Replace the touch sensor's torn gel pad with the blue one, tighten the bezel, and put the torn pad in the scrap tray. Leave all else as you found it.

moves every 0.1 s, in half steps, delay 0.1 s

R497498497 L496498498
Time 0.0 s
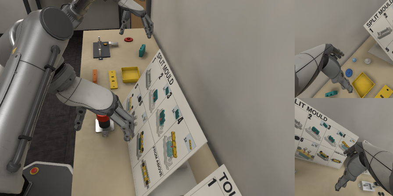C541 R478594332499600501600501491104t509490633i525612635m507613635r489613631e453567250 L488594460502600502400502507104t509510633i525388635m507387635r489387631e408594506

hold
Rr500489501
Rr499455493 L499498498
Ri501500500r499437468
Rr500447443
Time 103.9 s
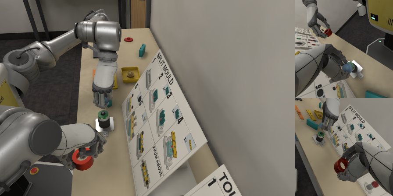C541 R464616323499600500577501564045t513518634i526579636m507579635r488547560e422561224 L464625389501600509507491599028t515472634i525428635m507429635r489453560e448592486

Rt496522496 L495514478
Rt495522496 L497510487
Rt495522496 L498504494
Rt495523495
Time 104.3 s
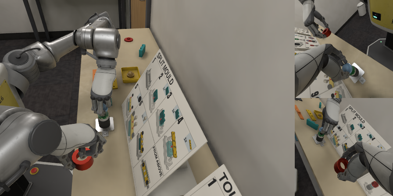C541 R464616323499600500577501564045t513518634i526579636m507579635r488547560e422561224 L464628386501600509507491599028t515472634i525428635m507429635r489453560e451594484

Rt495523495 L497498500
Rt495523495
Rt495523495
Rt495523495
Rt495523495 L498500501
Rt495522495
Rt495522495
Rt495522495
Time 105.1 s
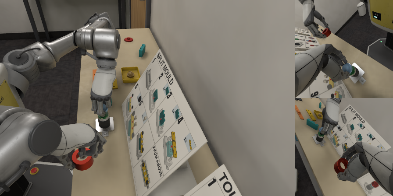C541 R464616323499600500577501564045t513518634i526579636m507579635r488547560e422561224 L464628386501600509507491599028t515472634i525428635m507429635r489453560e451594484

Rt495522496
Rt495522496
Rt495522495 L498502501
Rt495523495 L498506501
Rt495523495 L496510501
Rt495522495 L497510500
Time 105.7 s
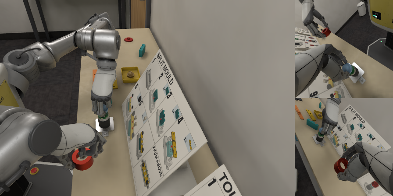C541 R464616323499600500577501564045t513518634i526579636m507579635r488547560e422561224 L464629386501600509507491599028t515472634i525428635m507429635r489453560e451595484

Rt495522495 L497510500
Rt495522495 L497508500
Rt495522496 L497508500
Rt495522496 L499506498
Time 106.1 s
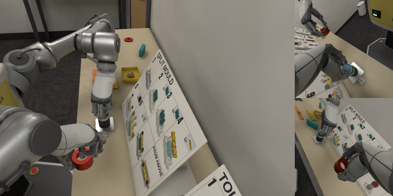C541 R464616323499600500577501564045t513518634i526579636m507579635r488547560e422561224 L464632386501600509507491599028t515472634i525428635m507429635r489453560e451596484

Rt495522495 L497504500
Rt495523495 L497504500
Rt495523495 L497504500t502490497m499503499
Rt495522495
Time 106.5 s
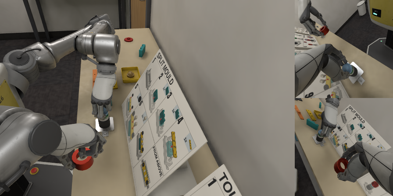C541 R464616323499600500577501564045t513518634i526579636m507579635r488547560e422561224 L464633386501600509507491599028t515472634i525428635m507429635r489453560e451597484

Rt495522495 L497502500
Rt495522495 L497502500
Rt495522495 L498502501
Rt495522496
